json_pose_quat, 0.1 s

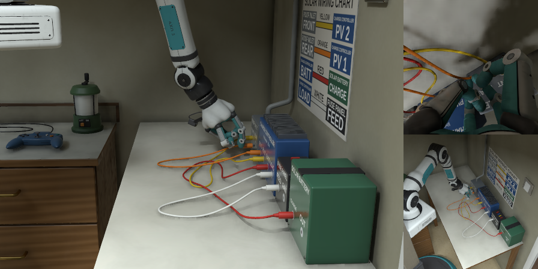R 683 72 44, 51 -24 -82, 75 -35 57, 16, tips 0 28 100, 26 -8 108, 8 5 145, -9 6 146, -25 -8 109. Base. Camera -27 -1052 456, 45 85 -28, 89 -46 0
{"arm": {"position": [0.683, 0.072, 0.044], "rotation": [0.250, 0.805, 0.514, 0.160], "gripper": 0.016, "thumb": [0.000, 0.028, 0.100], "index": [0.026, -0.008, 0.108], "middle": [0.008, 0.005, 0.145], "ring": [-0.009, 0.006, 0.146], "little": [-0.025, -0.008, 0.109]}, "base": [0.000, 0.000, 0.000]}

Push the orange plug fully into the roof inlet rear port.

{"arm": {"position": [0.698, 0.065, 0.048], "rotation": [0.254, 0.804, 0.514, 0.161], "gripper": 0.021, "middle": [0.006, 0.014, 0.148], "ring": [-0.003, 0.013, 0.147]}}
